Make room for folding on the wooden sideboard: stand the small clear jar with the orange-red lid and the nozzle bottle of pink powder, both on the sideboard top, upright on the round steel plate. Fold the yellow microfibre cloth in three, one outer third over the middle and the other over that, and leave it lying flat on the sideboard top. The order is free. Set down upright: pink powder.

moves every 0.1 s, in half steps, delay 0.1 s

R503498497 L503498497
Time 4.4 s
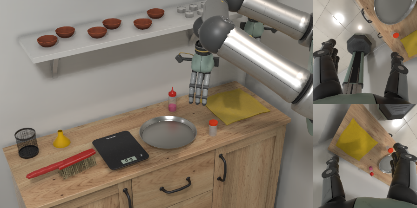C531 R600704686500600500471500404126t500425645i523574647m500574647r477574647e568622621 L540699599500600500529500596126t500576645i523426647m500426647r477426647e542616526

Re506482497
Re518452492
Re529434492
Re535432492
Re538434495
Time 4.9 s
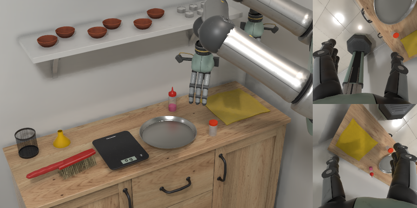C531 R600704686500600500471500404126t500425645i523574647m500574647r477574647e572614620 L540699599500600500529500596126t500576645i523426647m500426647r477426647e543616526

Re541438497
Re545440501
Re547444506
Re551444507
Re553450511
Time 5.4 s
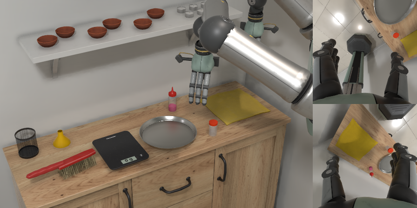C531 R600704686500600500471500404126t500425645i523574647m500574647r477574647e585596620 L540699599500600500529500596126t500576645i523426647m500426647r477426647e543616526

R496496493t500502500i500498500m500498500r500498500e547460506 L501498490
R482494481501494501500t500505500i500495500m500495500r500495500e522478488 L503496470e496486475
R465490464501488501500e499492469 L504494446e496468452
R445486448501482501500t500504500i500496500m500496500r500496500 L503488421e499452428
R433484437502478504500t500503500i500496500m500496500r500496500 L507486405e507442416
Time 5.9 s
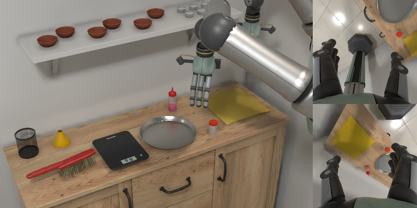C531 R594703681499600500477500403122t500429645i523569647m500569647r477569647e593587618 L541698591500600500529500596126t500576645i523426647m500426647r477426647e542613520

R428484430500478506500t500501500i500501500m500501500r500501500 L508486398e513444410
R430486432500478506500t500506502i500497501m500497501r500497501e501498443 L508486401e507466411
R431488436499478504500t500500499i500499500m500499500r500499500e513490454 L510486405e500486409
R433488437499478504500t500501500i500499500m500499500r500499500e524482468 L508490412e500494415
R434486438500478506500t500507501i500497500m500497500r500497500e532476478 L506492429
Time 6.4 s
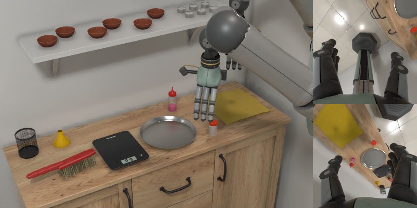C531 R574700663496600500498500400115t500433646i523565647m500565647r477565647e594585601 L542695565500600501529500596126t500576645i523426647m500426647r477426647e543602495

R439486443502478504500t500500499i500500499m500500499r500500499e528480482 L505494447
R450488454500482503500t500503501i500499500m500499500r500499500e518488489 L505496474
R468494467500488503500t500497498i500502499m500502499r500502499e507496493 L503498494
R484498485t500498499m500501500r500501500
Ri500501500
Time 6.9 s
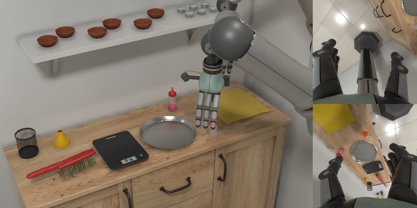C531 R561697651493600500514501401113t500435646i523565647m500565647r477565647e600581596 L543694555500600500529500596126t500576645i523426647m500426647r477426647e544601483

R503498500
R504498498
hold
hold
R504498498 L503498497
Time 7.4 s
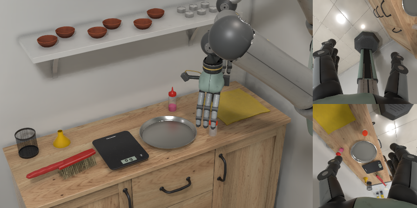C531 R561697651493600500514501401114t500434645i523566647m500566647r477566647e600581596 L543694556500600500529500596126t500576645i523426647m500426647r477426647e544601484

hold
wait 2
R503502500 L503500500
R503510500e497514503 L503510500e499514501
R503520500e499526504 L503522500e499526501
R501530499e500536503 L501530499e500536500
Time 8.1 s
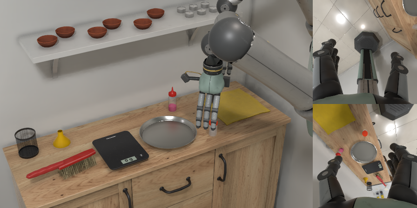C531 R561699651493600499514500401115t500434645i523566647m500566647r477566647e600582596 L543696555500600500529500596126t500576645i523426647m500426647r477426647e544602483

R501536499e497540503 L501536499e500540500
R501548499e492546506 L503548500e496546502
R503548500e489546506 L503548500e494546503
R503542500e493544504 L501544499e497544503
R503538500e497542503 L501540499e500542500
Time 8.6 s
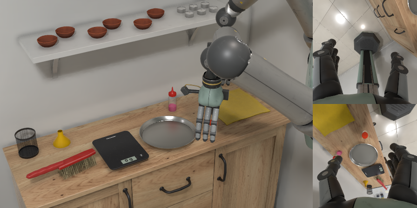C531 R561711651493600499514500401115t500434645i523566647m500566647r477566647e599592596 L543708555500600500529500596126t500576645i523426647m500426647r477426647e543613484

R503538497e497542503 L504538498e500542500
R503540497e496544504 L504540498e499542501
R501538499e497542503 L503536500e499540501
R503538500e496542504 L503538500e499542501
R503536500e497542503 L501538499e499540501
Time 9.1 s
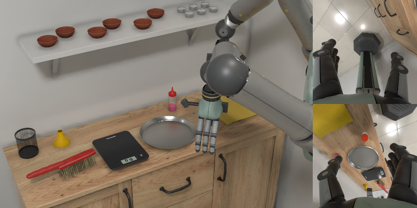C531 R561722650493600499514500401115t500433645i523566647m500566647r477566647e599604596 L543719555500600500529500596126t500576645i523426647m500426647r477426647e543624484

R503538500e496542504 L501540499e499542501
R501538499e497542503 L503538500e499542501
R501538499e497542503 L503538500e499542501
R503536500e497540503 L501534499e500540500
R503536500e497540503 L501536499e500540500
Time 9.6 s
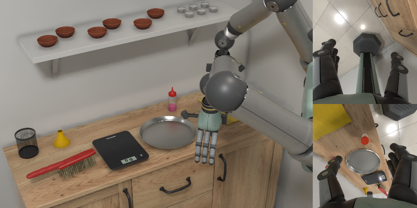C531 R561733651493600499514500401115t500433645i523566647m500566647r477566647e599615596 L543730555500600500529500596126t500576645i523426647m500426647r477426647e543635484

R501536499e497540503 L503536500e501538501
R501540499e497544503 L503540500e500542503
R503540500e497544503 L501542499e499544501
R503538500e497542503 L501540499e499542501
R501538499e497542503 L503538500e499542501
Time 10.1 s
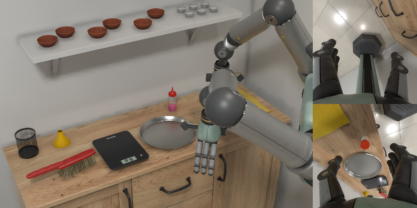C531 R561744651493600499514500401115t500433645i523566647m500566647r477566647e599626596 L543741555500600500529500596126t500576645i523426647m500426647r477426647e543646484

R501536499e499542501 L503534500e500540500
R501528499e503538500 L501528499e504536498
R503516500e503528500 L501518499e504526498
R503506500
hold
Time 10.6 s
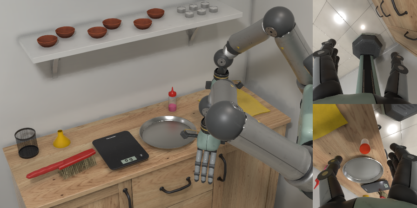C531 R561752651493600500513501401114t500433645i523566647m500565647r477566647e600635595 L543749555500600500529500596126t500576645i523426647m500426647r477426647e544656483

hold
R501502499
hold
R501502499t500501500
R499520499t500505500i500496500m500496500r500496500
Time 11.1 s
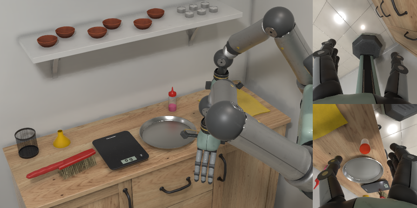C531 R561752651493600500514501401114t500434645i523566647m500566647r477566647e600636595 L543748555500600500529500596126t500576645i523426647m500426647r477426647e544656483

R499530499t500508500i500493500m500493500r500493500
R499518499t500511500i500490500m500490500r500490500
R501504499i500489500m500489500r500489500
Rt500506500i500489500m500489500r500489500
R503498500t500505500i500489500m500489500r500489500
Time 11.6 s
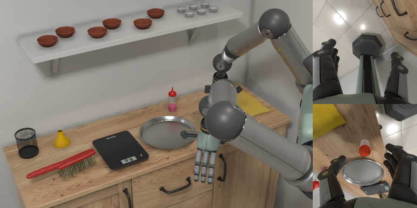C531 R560756650493600499514500401092t500444645i523554647m500554647r477554647e597637597 L543749555500600500529500596126t500576645i523426647m500426647r477426647e544656483

Rt500506500i500489500m500489500r500489500
Rt500507500i500489500m500489500r500489500
Rt500508500i500488500m500488500r500488500
Rt500509500i500488500m500488500r500488500
R500500500t500509500i500488500m500488500r500488500
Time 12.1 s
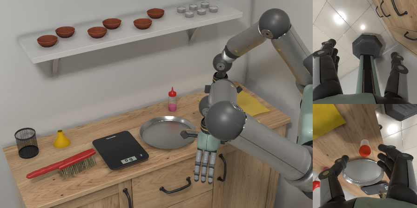C531 R560756650493600500514501401068t500452645i523537647m500537647r477537647e597637597 L543749555500600500529500596126t500576645i523426647m500426647r477426647e544656483

Rt500509500i500488500m500488500r500488500
Rt500510500i500488500m500489500r500488500
R503498500t500511500i500494500m500494500r500494500
Rt500512500i500495500m500495500r500496500
Rt500512500
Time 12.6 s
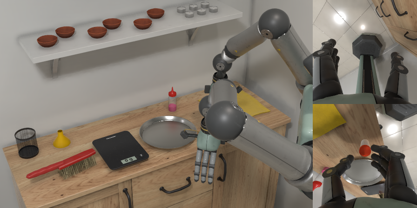C531 R560756651493600499514500401040t500465645i523522647m500523647r477522647e597637597 L543749555500600500529500596126t500576645i523426647m500426647r477426647e544656483

R501490499t500503499r500498499
R500470500t500508498i500495499m500495499r500495499
R493450502500498500500t500503500i500500499m500500499r500499500
R476436502499496501500t500504500i500501500m500501500
R451442503497496500500t500500501i500501500m500501500r500501500
